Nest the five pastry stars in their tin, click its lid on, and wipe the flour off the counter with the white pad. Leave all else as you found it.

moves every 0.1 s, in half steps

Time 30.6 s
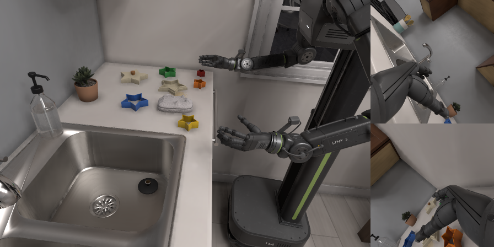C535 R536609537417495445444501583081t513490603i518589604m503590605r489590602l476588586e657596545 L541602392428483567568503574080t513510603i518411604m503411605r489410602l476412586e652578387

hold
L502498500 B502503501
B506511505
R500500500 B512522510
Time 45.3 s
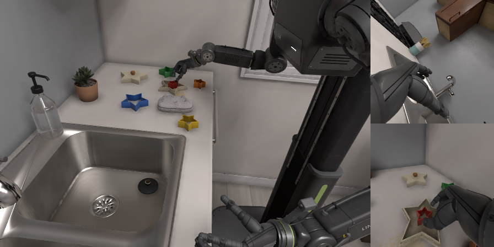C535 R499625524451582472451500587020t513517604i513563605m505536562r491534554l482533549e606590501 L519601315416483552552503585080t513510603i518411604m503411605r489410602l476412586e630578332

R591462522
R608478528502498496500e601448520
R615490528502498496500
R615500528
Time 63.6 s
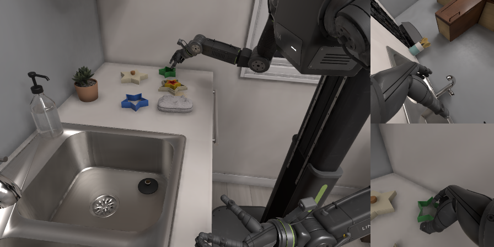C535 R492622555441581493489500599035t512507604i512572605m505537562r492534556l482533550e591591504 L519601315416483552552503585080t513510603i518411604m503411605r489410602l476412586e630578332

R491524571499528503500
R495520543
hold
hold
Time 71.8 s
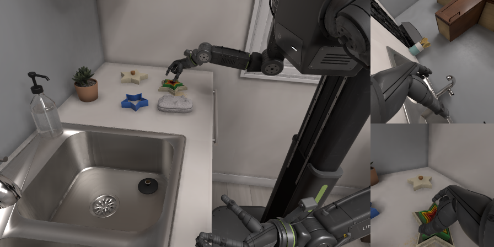C535 R491623517448580471451500587042t512502604i513577606m505537562r492534555l482533549e600593498 L520601315416483551552503586080t513510603i518411604m503411605r489410602l476412586e630578332

R401488394503498493500
R399492391
R398494389502498496500l500499501e394510449
R400496390502498496500e395498465
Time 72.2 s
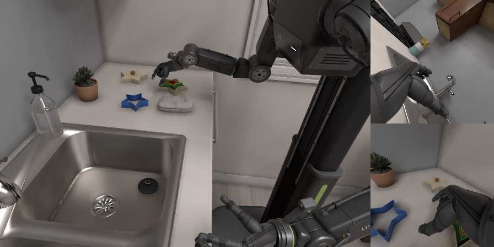C535 R475622500451582472450500587042t512502604i513577606m505537562r492534555l482533550e583597488 L519601315416483551552503586080t513510603i518411604m503411605r489410602l476412586e630578332

R404502395504498495500e396488486
R416510408501498495500e407482489
R433520428502498496500e425482496
R458522453e449486501
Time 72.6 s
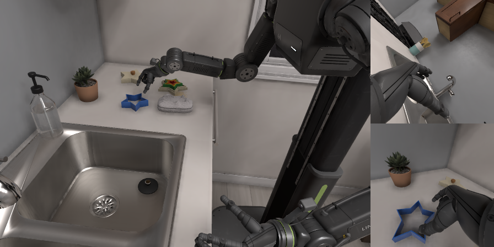C535 R461623485454584473450500586042t512502604i513577606m505537562r492534555l482532551e568595486 L519602315416483551552503586080t513510603i518411604m503411605r489410602l476412586e630578332

R478516476
hold
hold
hold
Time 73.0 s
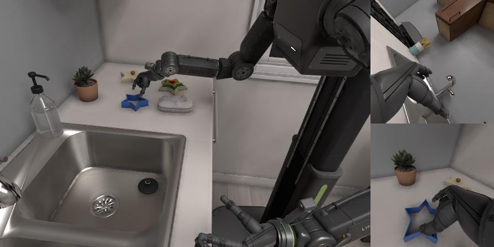C535 R458625481454585473449500586042t512502604i513577606m505537562r492534555l482532551e565594486 L519602315416483551552503586080t513510603i518411604m503411605r489410602l476412586e630578332

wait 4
R504500502
hold
hold
hold
R503508501t500496500i500503500
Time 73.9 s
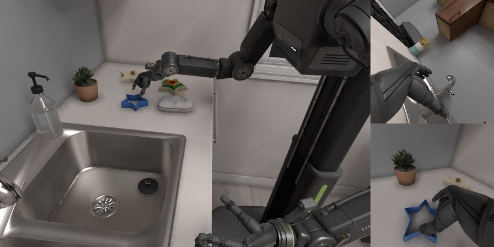C535 R458625481454585473449500586042t512502604i513577606m505537562r492534555l482532551e565594486 L519602315416483552552503585080t513510603i518411604m503411605r489410602l476412586e630578332

R503520501t500493500i500507500
R502530499499500498500
R502534499
R502532499
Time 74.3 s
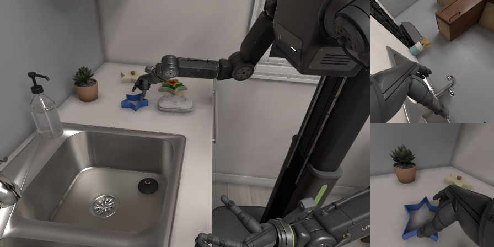C535 R458629481454585473449500586053t512495604i513584605m505537562r492534555l482532551e565594486 L519602315416483551552503585080t513510603i518411604m503411605r489410602l476412586e630578332

R503530501
R503520501
hold
hold
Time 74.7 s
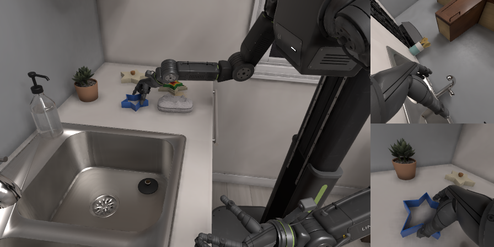C535 R458633481455585473449501586053t512495604i513584606m505537562r492534555l482532551e565594485 L519602315416483551552503585080t513510603i518411604m503411605r489410602l476412586e630578332

hold
hold
Rt500506500i500496500
Rt500511500i500490500
Rt500510500i500490500
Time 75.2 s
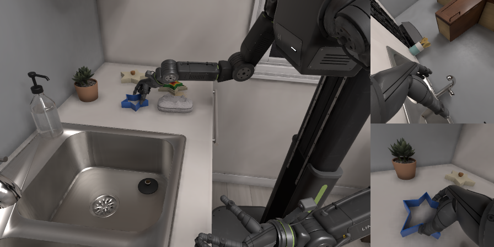C535 R458633481455585473449501586042t513503605i513577606m505537562r492534555l482532551e565594485 L519602315416483551552503585080t513510603i518411604m503411605r489410602l476412586e630578332

Rt500504500i500498500
Ri500499500
Rt500508500i500493500m500500499r500500499l501501498
Rt501514500i501486500m500500497r500500497
Rt501515500i501486500
R505486504t501516499i501485500m500500497l501500498
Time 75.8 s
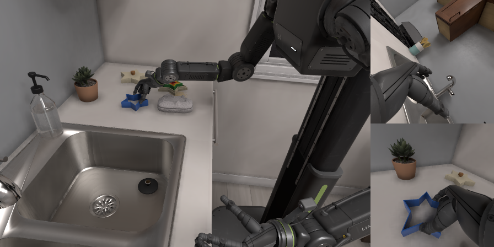C535 R458633481455585473449501586039t513505605i513575606m505537559r492534553l482533549e565594485 L519602315416483551552503585080t513510603i518411604m503411605r489410602l476412586e630578332

R507462508i501484500m500500497r500500498
R520440521r500500498l500500498
R539428542m500500497r500500498l500500498e534498545
R563434565e556498562
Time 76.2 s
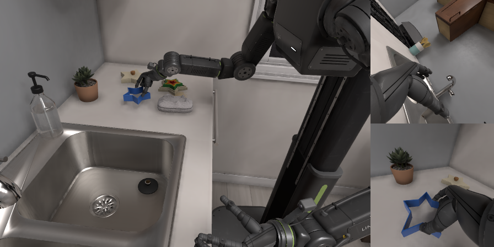C535 R461625485454585473449501586039t512505604i513575606m505537556r492534551l482533546e567594488 L519602315416483552552503585080t513510603i518411604m503411605r489410602l476412586e630578332

R580452585501502502500m500500498r500500498l500500498e575494574
R591472597m500500498r500500498e589490574
R597488602
R599496606m500501498r500501498l500501498
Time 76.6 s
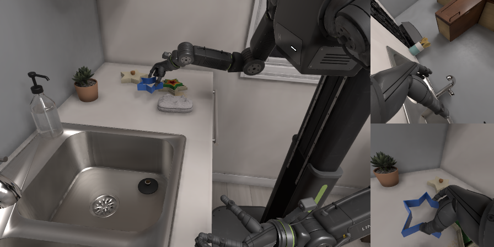C535 R473620498454585473450500587039t512505604i513575606m505537554r492534549l482533545e580593499 L519601315416483552552503585080t513510603i518411604m503411605r489410602l476412586e630578332

R599498606
R598500604
R593502600500502500500
R584508589r499501500l500501500
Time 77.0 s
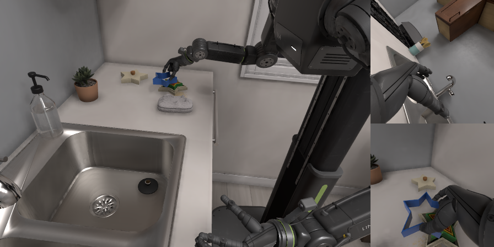C535 R490620516453584473450500587039t512505604i513575606m505538552r492535547l482534543e596588509 L519601315416483552552503585080t513510603i518411604m503411605r489410602l476412586e630578332

R567516572
R546518549e544476522
R525514527e523486514
hold
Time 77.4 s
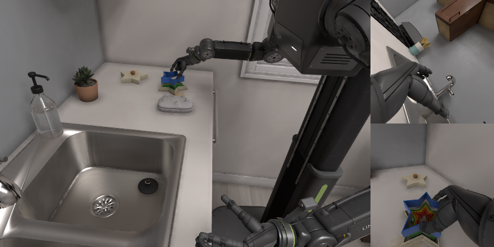C535 R498623524453584473451500587039t512505604i513575606m505538552r491535547l482535543e605584513 L519601315416483552552503585080t513510603i518411604m503411605r489410602l476412586e630578332

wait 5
R499500498
hold
hold
hold
R502502499
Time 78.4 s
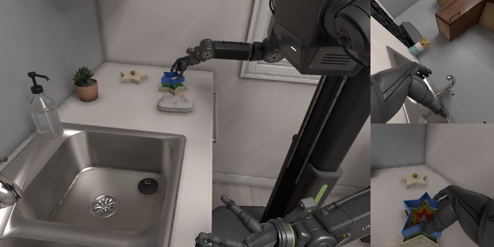C535 R498623524453584474451500587039t512505604i513575606m505538552r491535547l482535543e605584514 L519601315416483552552503585080t513510603i518411604m503411605r489410602l476412586e630578332

R502508499498502504500
R503516498t502515499r500501499
R503524498
R501530497
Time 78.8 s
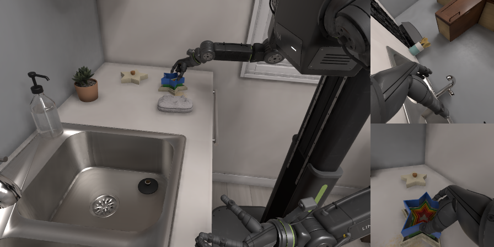C535 R498625523452583473452500587039t513505604i513575606m505538552r491536547l481535543e606585512 L519601315416483552552503585080t513510603i518411604m503411605r489410602l476412586e630578332

R502534499
R500534500
R502534499
R502524499
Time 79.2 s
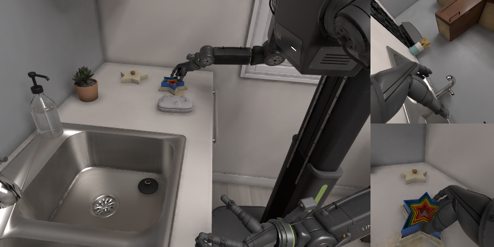C535 R498630523452583473452500587039t513505604i513575606m505538552r491536547l481535543e605586510 L519601315416483552552503585080t513510603i518411604m503411605r489410602l476412586e630578332

hold
R500504500
hold
hold
hold
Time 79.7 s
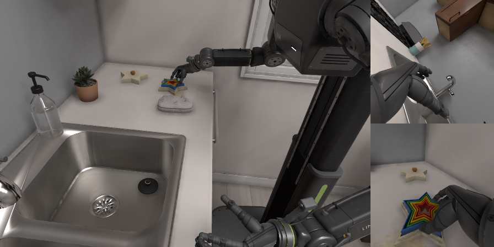C535 R498632523452583473452500588039t513505604i513575606m505538552r491536547l481535543e605587509 L519601315416483552552503585080t513510603i518411604m503411605r489410602l476412586e630578332

Rt500508500i500492500
Rt500501500i500499500
Rt500499500i500501500
Rt500498500i500501500
Rt500498500i500502500
Rt500497500i500503500
Rt500497500i500504500
Rt500496500i500502500m500499504r500499504l501498502
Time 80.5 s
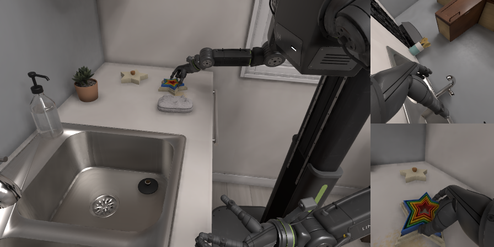C535 R498632523452583473452500588046t513500604i513580605m505538552r491536547l481535543e605587509 L519601315416483552552503585080t513510603i518411604m503411605r489410602l476412586e630578332

Rm500499505r500499503l500499502
Rm500500505r500498506l500499503
R500490500m500500505r500500503l500499502
R500474500m500500505r500500503l500500502
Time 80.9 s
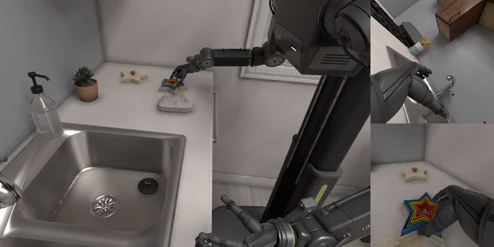C535 R498632523452583473452500588049t513498604i513581605m505537558r491534552l482534546e605587509 L519601315416483552552503585080t513510603i518411604m503411605r489410602l476412586e630578332

R492454502498502501500m500499504r500500502l501499503
R476440510498504501500
R450440518499508503500r500500502l501499502e453494524
R422450529499512503500r500500501l500500502e422502517
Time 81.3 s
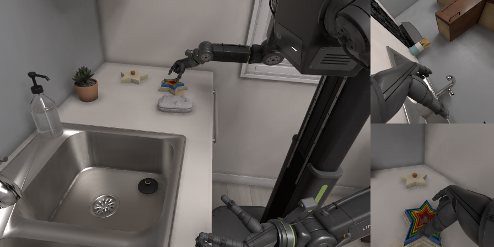C535 R496625524451583473453500588049t513498604i513581606m505536562r491534554l482533549e603586512 L519601315416483552552503585080t513510603i518411604m503411605r489410602l476412586e630578332

R399468538499514503500l500500501
R386482543499516503500
R380492545499518503500
R378496546499518503500
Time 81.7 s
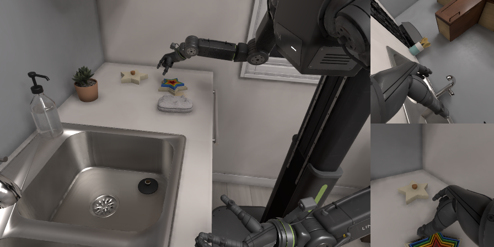C535 R478620531448582477461500592049t513498604i513581605m505536562r491534555l482533550e586587512 L519601315416483551552503586080t513510603i518411604m503411605r489410602l476412586e630578332

R377496544499520503500
R377496544501520502500
R380500542501520502500
R385504542501518502500
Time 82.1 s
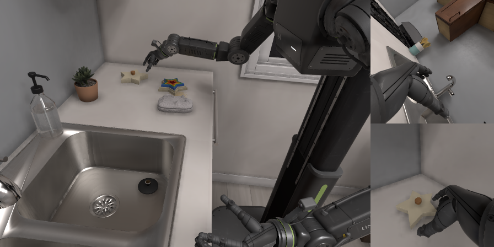C535 R461620538445582482469501595049t513498604i513581606m505536562r491534555l482533550e564585508 L519601315416483551552503586080t513510603i518411604m503411605r489410602l476412586e630578332

R400508535500516504500
R422514529500512504500
R449514517501508502500
R475510508
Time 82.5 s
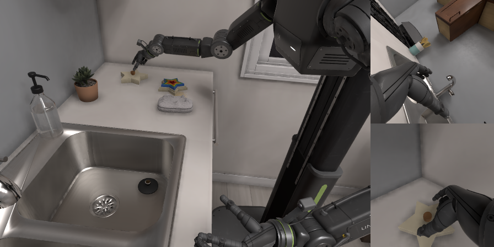C535 R444622544442581486477501597049t513498604i513581606m505536562r491534555l482533550e546577504 L519602315416483551552503586080t513510603i518411604m503411605r489410602l476412586e630578332

hold
hold
hold
hold
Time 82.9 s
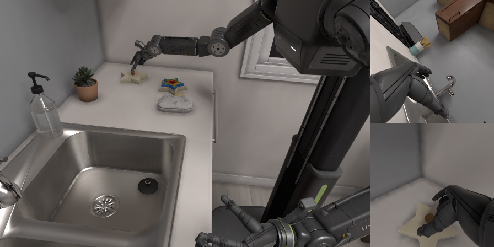C535 R443623544443581487478500598049t513498604i513581606m505536562r491534555l482533550e544576503 L519601315416483551552503586080t513510603i518411604m503411605r489410602l476412586e630578332

R502506499t500503500i500498500
R502512499t500509500i500492500
R503518498t500512500i500489500
R503520498t500512500i500489500
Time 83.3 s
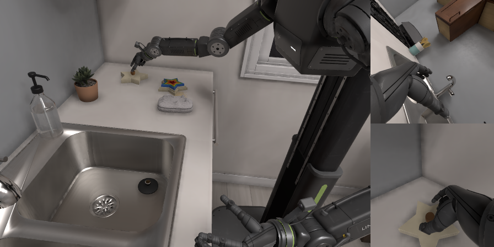C535 R443625544443581487478500598034t513507604i513572606m505536562r491534555l482533550e543576503 L519601315416483552552503585080t513510603i518411604m503411605r489410602l476412586e630578332

R503520498500502500500t500506500
R502520499t500504500i500496500
R503520501t500499500
R503520501t500502500i500497500
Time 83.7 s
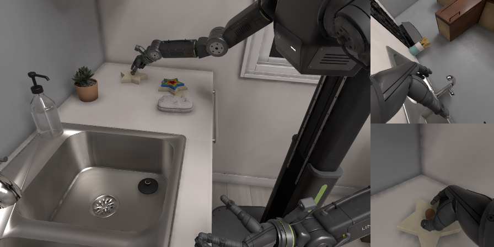C535 R443629544442581488479500598027t513511605i513566606m505536562r491534555l482533550e542575502 L519601315416483552552503585080t513510603i518411604m503411605r489410602l476412586e630578332

R503520501t500501500
R502518499t500508499i500492499m500500499r500500499l500500499
R504514500t499500500i500499500m500500501r500499501l501500500
Rt500506499i500494499m500500499r500499500
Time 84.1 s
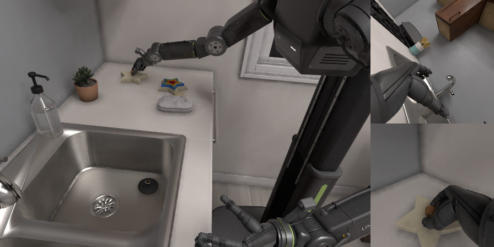C535 R443632544442581488479500598021t513515604i513562605m505536562r492534555l482533550e540574501 L519601315416483552552503585080t513510603i518411604m503411605r489410602l476412586e630578332

Rt500499500i500503500m500500501r500500501l500500501
hold
R502498499
hold
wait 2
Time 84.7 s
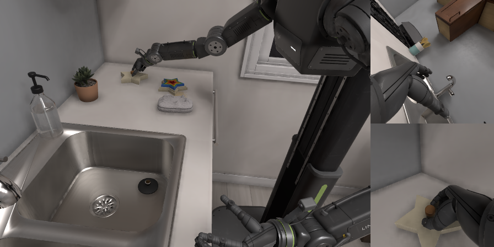C535 R443632544442581488479500598022t513515604i513564605m505536563r491534556l482533550e540574501 L519601315416483552552503585080t513510603i518411604m503411605r489410602l476412586e630578332

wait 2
Rt500505500i500495500
Rt500511500i500489500
Rt500504500i500495500
Rt500505499i500495499m500500499r500500499l501500499
